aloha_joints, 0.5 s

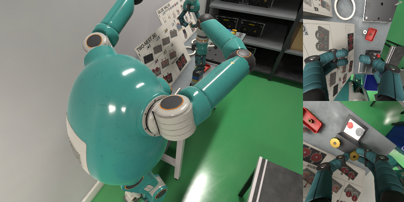R joints 103 21 -71 72 93 -93 -165, 476 72 998, -1 1 -100, -54 -84 -1, 15, tips 0 -17 145, 12 14 147, -12 17 147. L joints 119 54 -102 56 -61 92 -45, 587 264 1111, -1 0 -100, 37 -93 0, 23, tips 0 21 129, 12 -19 130, -12 -19 130. Torso joints 475. Base. Camera -222 -502 1619, 40 59 -70, 80 -60 -4
[2.077, 0.941, -1.780, 0.980, -1.062, 1.612, -0.785, 0.18, 0.000, 0.021, 0.129, 0.012, -0.019, 0.130, -0.012, -0.019, 0.130, 1.803, 0.368, -1.232, 1.254, 1.626, -1.623, -2.881, 0.12, 0.000, -0.017, 0.145, 0.012, 0.014, 0.147, -0.012, 0.017, 0.147, 0.475, 0.000, 0.000, 0.000]

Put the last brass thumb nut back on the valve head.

[2.077, 0.941, -1.780, 0.981, -1.062, 1.612, -0.784, 0.18, 0.000, 0.021, 0.129, 0.012, -0.019, 0.130, -0.012, -0.019, 0.130, 1.798, 0.367, -1.235, 1.258, 1.622, -1.619, -2.878, 0.00, 0.000, -0.007, 0.141, 0.012, 0.007, 0.144, -0.012, 0.007, 0.143, 0.475, 0.000, 0.000, 0.000]
